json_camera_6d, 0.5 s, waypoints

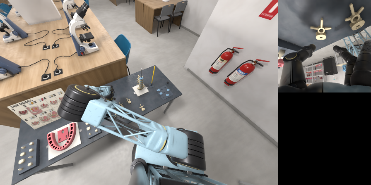R -264 229 935, 4 90 43, 98 6 -21, 57, tips 0 -42 176, 30 122 159, 0 39 178, -30 122 159. Camera 998, 0 -54 -84
{"arm": {"position": [-0.264, 0.229, 0.935], "rotation": [0.215, -0.430, 0.877, 0.976, 0.058, -0.211], "gripper": 0.057, "thumb": [0.000, -0.042, 0.176], "index": [0.030, 0.122, 0.159], "middle": [0.000, 0.039, 0.178], "ring": [-0.030, 0.122, 0.159]}}

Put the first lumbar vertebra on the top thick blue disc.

{"arm": {"position": [-0.271, 0.244, 0.945], "rotation": [0.204, -0.421, 0.884, 0.978, 0.050, -0.202], "gripper": 0.058, "thumb": [0.000, -0.042, 0.176], "index": [0.030, 0.126, 0.156], "middle": [0.000, 0.039, 0.178], "ring": [-0.030, 0.126, 0.156]}}
